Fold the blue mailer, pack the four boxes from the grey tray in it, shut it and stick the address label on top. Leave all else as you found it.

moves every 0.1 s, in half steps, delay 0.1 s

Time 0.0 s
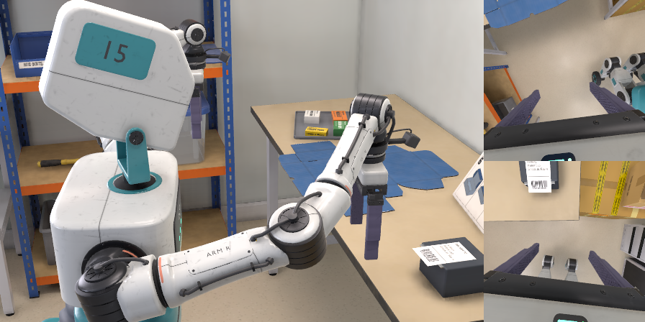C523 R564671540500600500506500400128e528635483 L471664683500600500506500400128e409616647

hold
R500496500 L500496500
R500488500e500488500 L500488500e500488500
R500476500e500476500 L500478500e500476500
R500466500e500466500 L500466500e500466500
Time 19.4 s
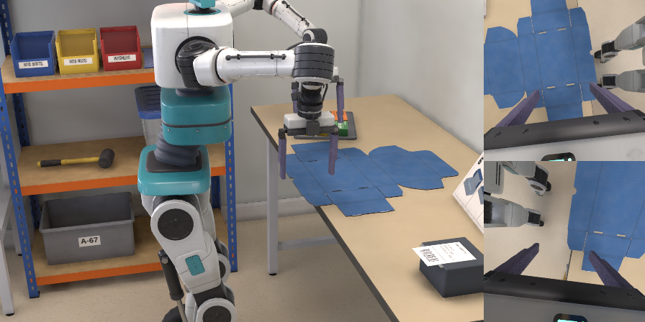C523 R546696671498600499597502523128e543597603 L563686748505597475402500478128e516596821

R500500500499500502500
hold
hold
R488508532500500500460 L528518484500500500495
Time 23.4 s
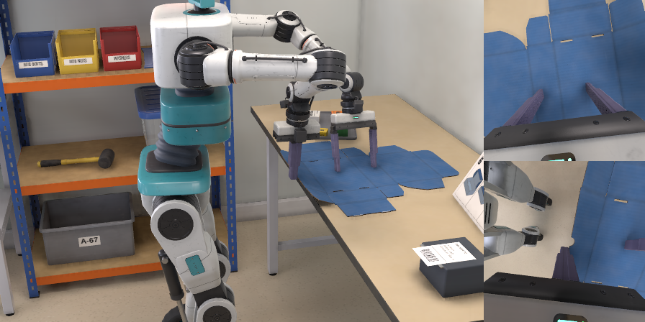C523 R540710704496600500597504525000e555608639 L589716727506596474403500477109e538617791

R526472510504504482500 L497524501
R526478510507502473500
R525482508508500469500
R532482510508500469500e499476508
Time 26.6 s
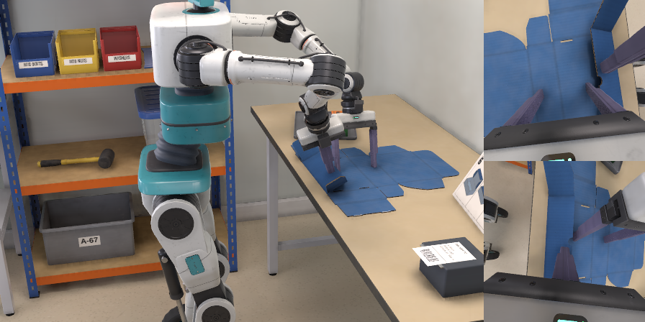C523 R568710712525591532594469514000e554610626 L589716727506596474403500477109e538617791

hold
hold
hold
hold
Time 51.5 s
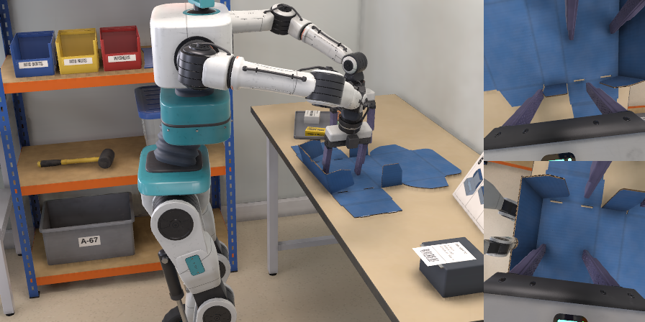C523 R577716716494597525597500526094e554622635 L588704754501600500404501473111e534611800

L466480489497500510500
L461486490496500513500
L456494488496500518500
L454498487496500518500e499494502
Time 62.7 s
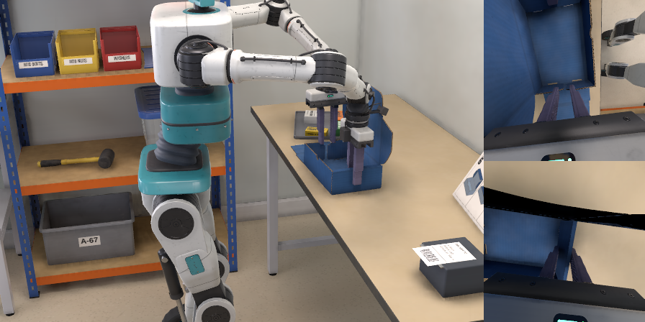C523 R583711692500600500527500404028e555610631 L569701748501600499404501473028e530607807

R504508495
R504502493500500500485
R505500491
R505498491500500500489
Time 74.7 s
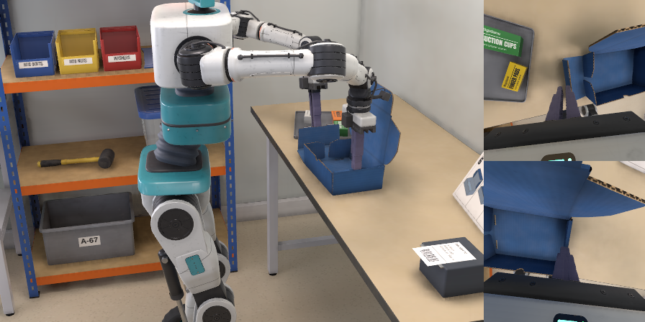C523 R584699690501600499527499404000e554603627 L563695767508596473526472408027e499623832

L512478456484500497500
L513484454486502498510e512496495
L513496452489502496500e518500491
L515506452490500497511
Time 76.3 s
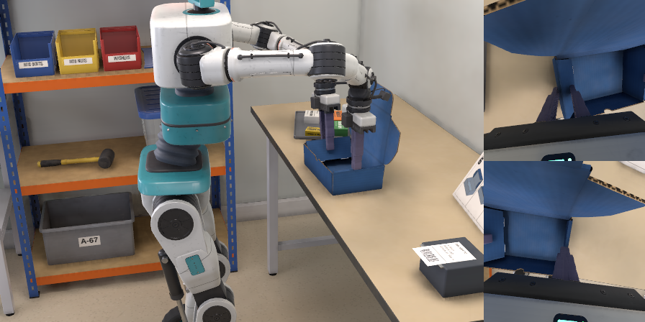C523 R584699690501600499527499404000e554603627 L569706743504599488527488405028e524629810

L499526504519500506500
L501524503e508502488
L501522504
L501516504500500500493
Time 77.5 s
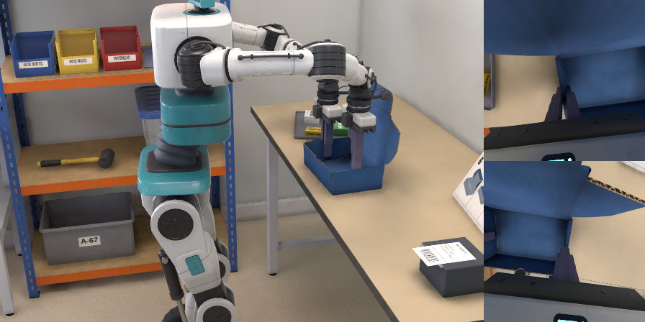C523 R584699690500600500527500404000e554603627 L568712746500600500527499404009e527630807

hold
hold
hold
hold
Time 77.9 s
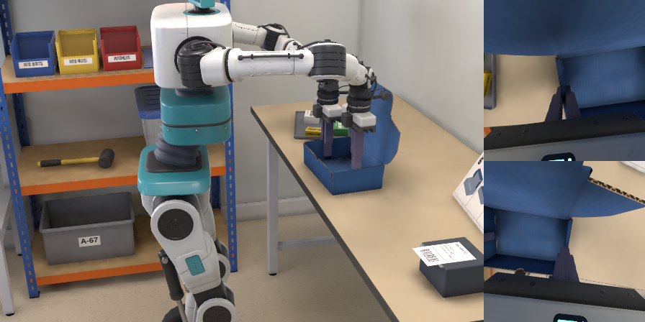C523 R584699690501600500527500404000e554603627 L568711746500600500527500404009e527630807

hold
R488486517507494492500
R480460538512486481500e491462481
R475460559520478469500
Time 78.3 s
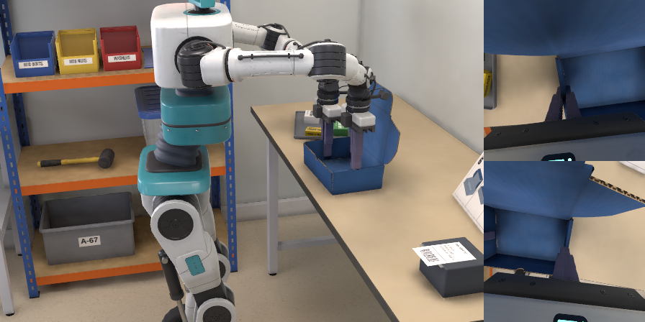C523 R582696693505600503530501405000e553600625 L568711746500600500527500404009e527630807

R468480574525474460500
R464492581528470457500
R460494586528468457500
R458498592528470457500 L500500500
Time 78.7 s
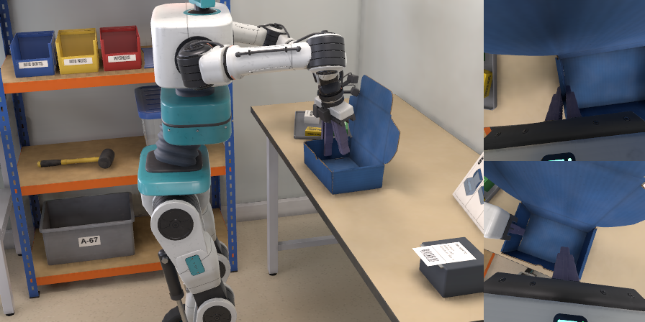C523 R576692707528594521548506412000e552597624 L568711746500600500527500404009e527630807

R457498597530472459500
R459496598527472460500e510574535 Le500500500
R461498597525474462500e507574544
R463510589523478467500e500582546
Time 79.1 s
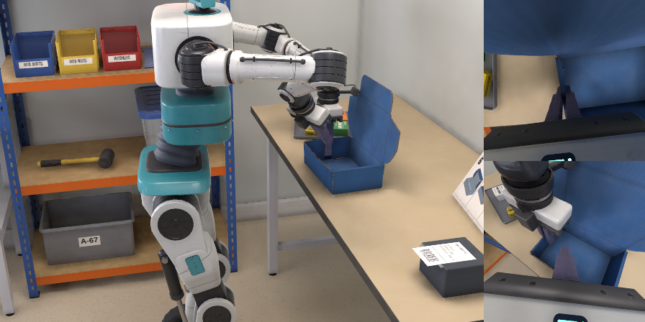C523 R567691727547575547567505426000e554610629 L568711746500600500527500404009e527630807

R470520576519482474500e493582542
R481524546511490485500e493556529
R495524517 L500502500
R501524503 L500510500
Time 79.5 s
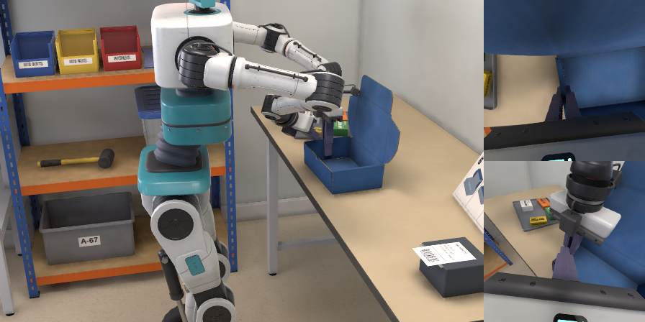C523 R559695743552558563577500436000e554626639 L568711746500600500527500404009e527630807

R503526499 L499518497
R503530497497500501500 L499526497
R503532497 L499536497
R503532497 L499544497
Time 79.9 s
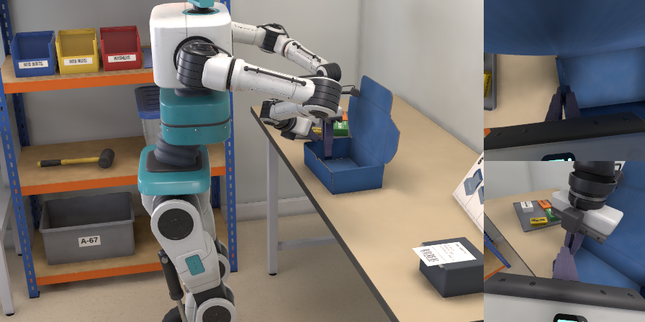C523 R560696743554555564577499436000e553629638 L569712746501600500527500404009e526631807

L499546497
hold
L499536497
hold
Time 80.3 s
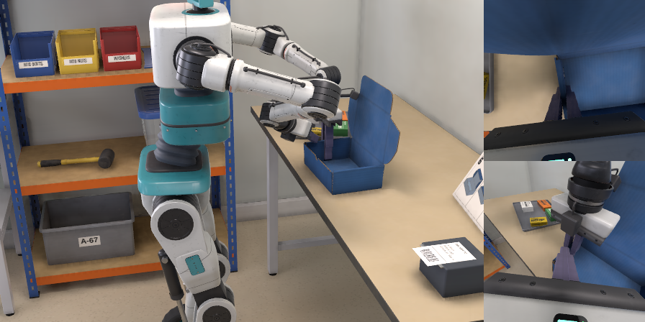C523 R560697743554555564577500436000e553629638 L569714746501600500527500404010e526632806

L497528497
L497526497
L497524497499500504504
L497520497
L497514497
L497510497
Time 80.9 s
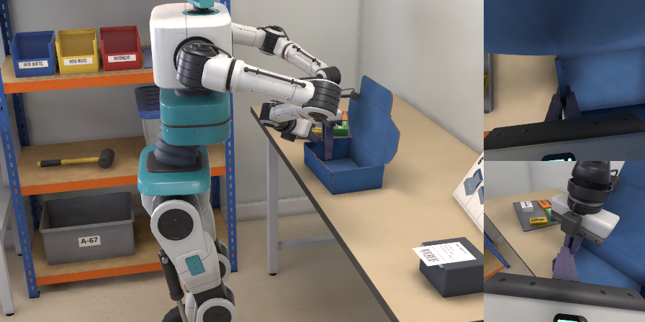C523 R560697743554555564577500436000e553629638 L569715746501600500527500404011e526632806

R504522495 L501500498499500502506
R504498489492502506500 L501494498
R507474477489502509500e511446491 L502492501
R516468457485504514500e511424478 L499494502
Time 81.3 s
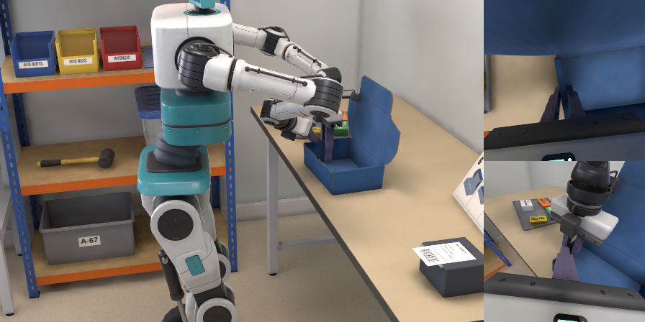C523 R560694741552559562577500436000e554624637 L568715746500600500527500404020e526632806

R520480435482506517500e506422462
R524488426481506519500
R523490428481506519500
R517490440484506516500
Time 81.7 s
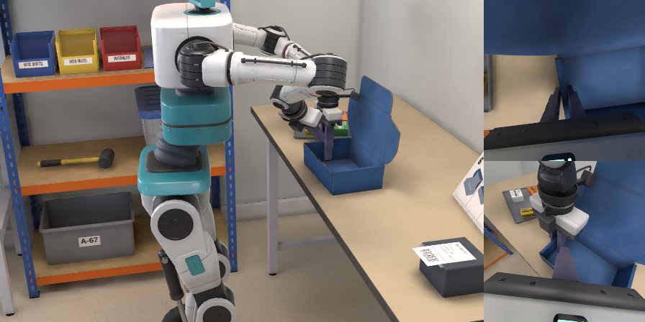C523 R565690726545573551574502432000e554608627 L568714746500600500527500404020e526632806

R511494457489506513500
R505498478
R502500492e499486504
Re501490504
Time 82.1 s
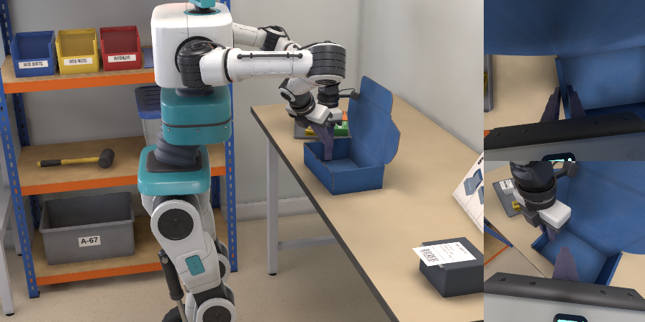C523 R566689720542578546572503430000e553603624 L568714746500600500527500404020e526632806

hold
hold
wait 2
L498500499
hold
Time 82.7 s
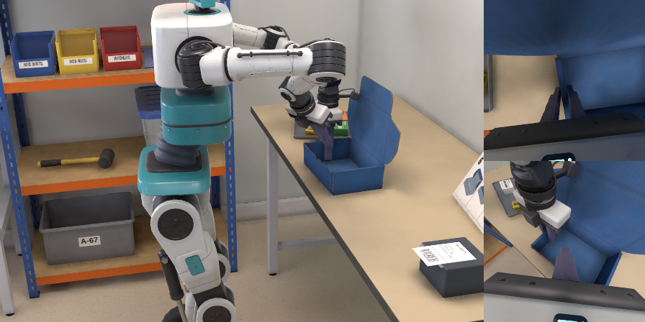C523 R566689721542578546572503430000e553602624 L568714746500600500527500404020e526632806

hold
hold
R520498458492508512514 L500476500
R537492417485518522516 L500450500
R543486403483524526500 L503436499e503466511
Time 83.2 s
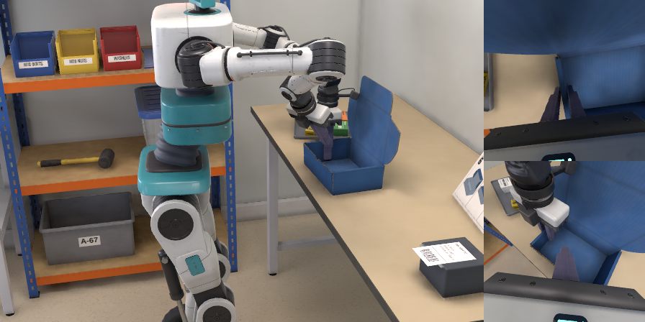C523 R569689714539582541568504427000e551596620 L568711746500600500527500404020e526629807

R541490402481524527516 L503436499500500500481
R545488403481524527500 L503442499
R545486403481526527508e480488462 L501454498
R541486402481526527500e484504464 L499474497
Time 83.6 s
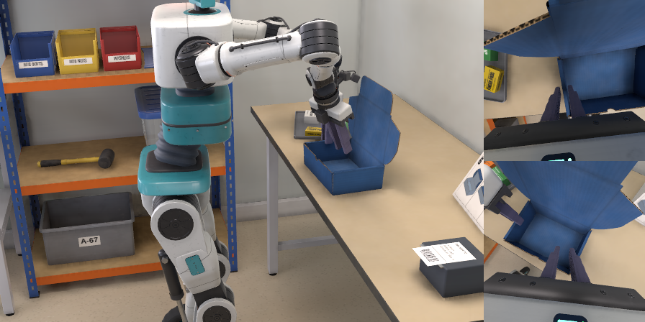C523 R579686693528593523553506415032e546588611 L568697746500600499527499404020e527623809

R540488401483524528508e490504478 L501494498
R543488404483524528500 L500514500
R542488408481524527504 L500528500
R530492424485518522500 L500530500
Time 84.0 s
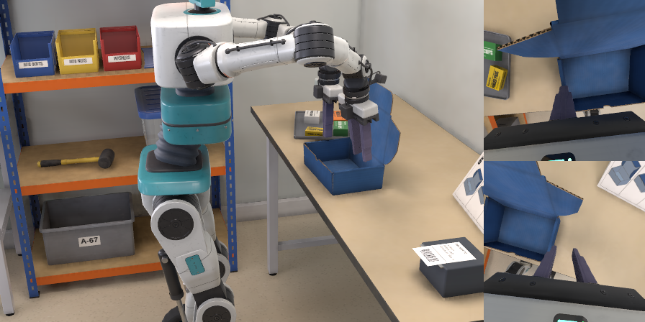C523 R588683672510599507535503406044e544589608 L568697745500600500527500404000e527624808

R522494444489514515500 L499526502
R514498469493508508500 L499528504
R507502492 L498526506500500500514
L497496516499508502509
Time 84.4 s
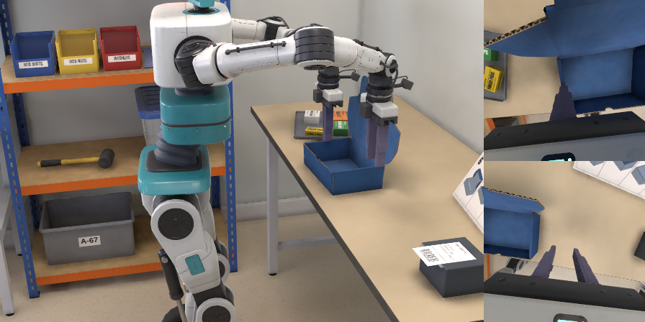C523 R592682661500600500527500404044e545590608 L568699745501600499527499404000e527625808

L492462533501520503537
L484456556500540500500
L477474579501556498540
L481494588500564500540e446480558
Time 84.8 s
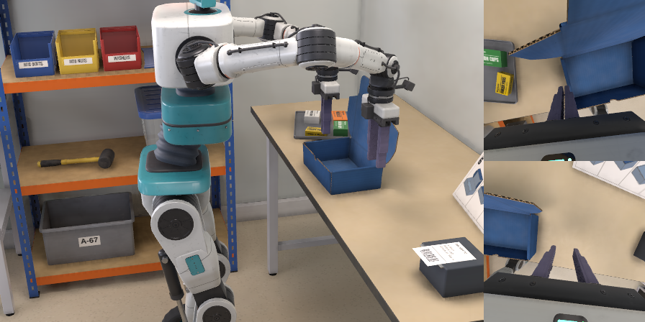C523 R592682661500600500527500404044e545590608 L567693752500600499511499401008e523622814

L493502588500566500540e452484546
L508506580500566500522e459488535
L520508576502566501505
L530510572502566501500
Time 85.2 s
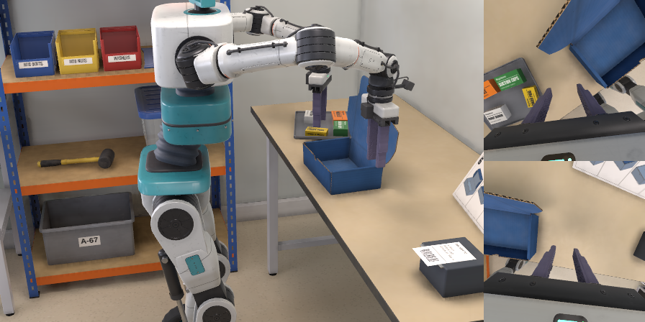C523 R592682661500600500527500404044e545590608 L565693773500600499457499410066e511618826

L535512568502566501500
L538512565501566498500
L541512561501566498500
L543512564501564498500
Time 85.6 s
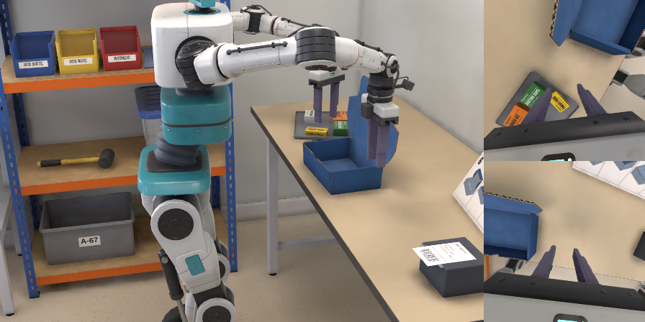C523 R592682661500600500527500404044e545590608 L573696788500600499419499442066e510618827

L545512564501564498500
L545514564503566499500
L543514562503564499500e517498486
L534510551501552498500
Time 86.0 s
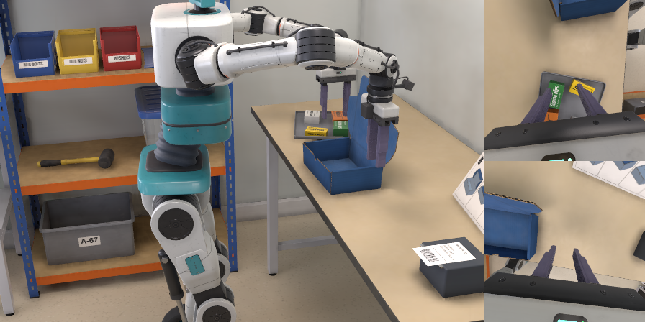C523 R592682661500600500527500404044e545590608 L582698801499600499402499481066e512619825

L525506535501538498500
L513504519501520498500
hold
hold
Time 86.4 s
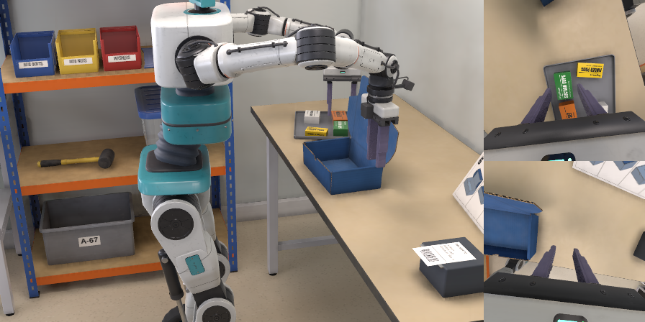C523 R592682661500600500527500404044e545590608 L587700809500600499401500511066e515619823

L500500500502500501500
L500500500
hold
L500504500
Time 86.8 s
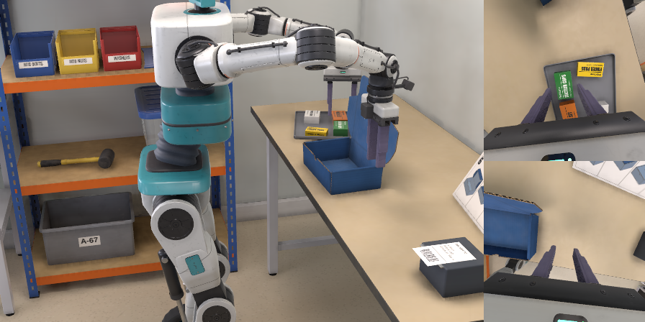C523 R592682661500600500527500404044e545590608 L587700809500600500401500511066e515619823

L500522500
L500544500500502500500
L499556502
L499556502
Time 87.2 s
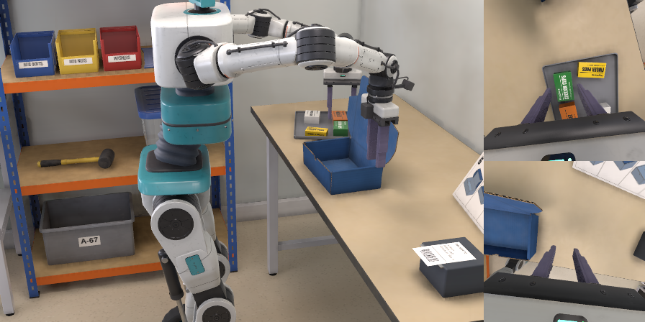C523 R592682661500600500527500404044e545590608 L587706809499600500401499511066e516623821

L500544500
L502530501
L502516501
hold
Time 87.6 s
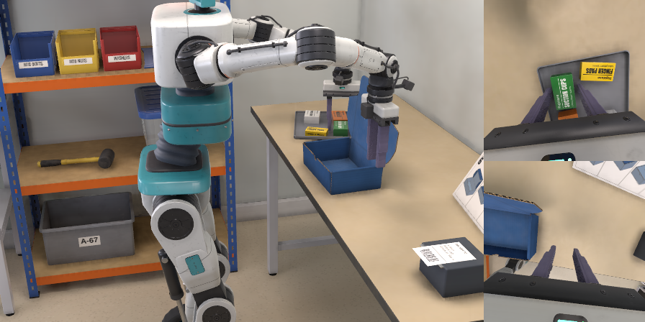C523 R592682661500600500527500404044e545590608 L587715809499600500401499511066e516626819

hold
L498500499500500500470
hold
L500500500
hold
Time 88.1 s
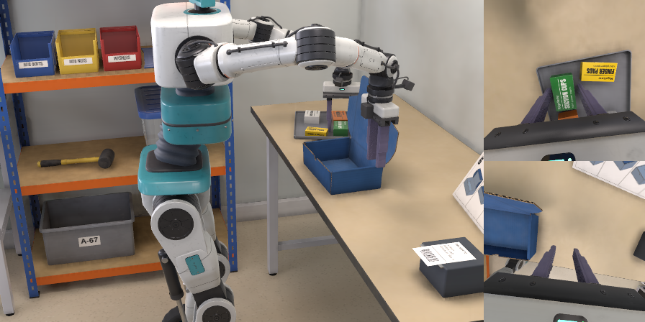C523 R592682661500600500527500404044e545590608 L587715809500600500401500512066e516626820

hold
hold
L500496500
L502476501
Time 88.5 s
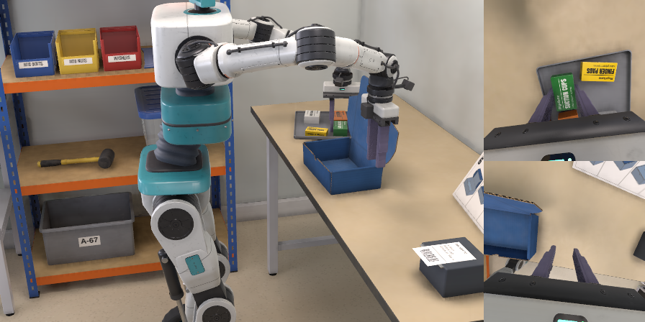C523 R592682661500600500527500404044e545590608 L587715809499600500401499512048e516626820

L502454501
L500442500e494468513
L499442497
L499452497
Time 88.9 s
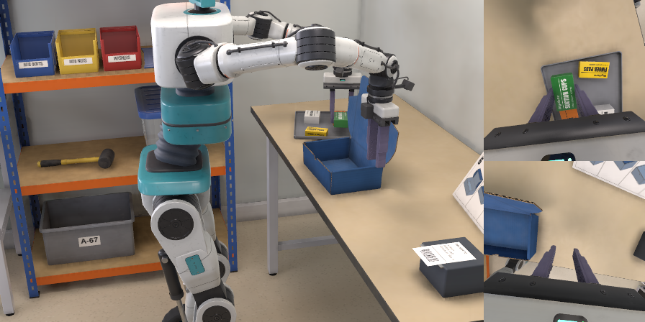C523 R592682661500600500527500404044e545590608 L588704809500600500401500512048e515620822

L498466499
L499482502
hold
hold
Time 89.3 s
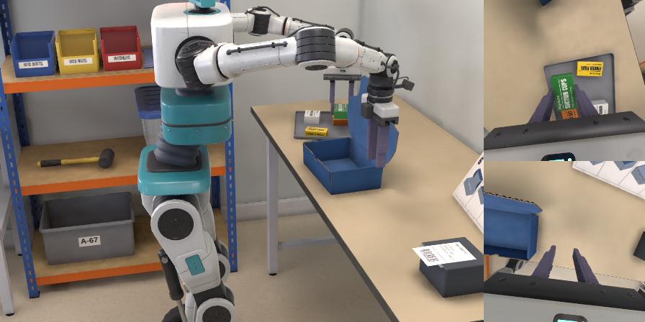C523 R592682661500600500527500404044e545590608 L587699809500600500401500511048e515619823

hold
L483494476500474500500
L466488454500448500500
L458486447500438500500
L456488446497438501500
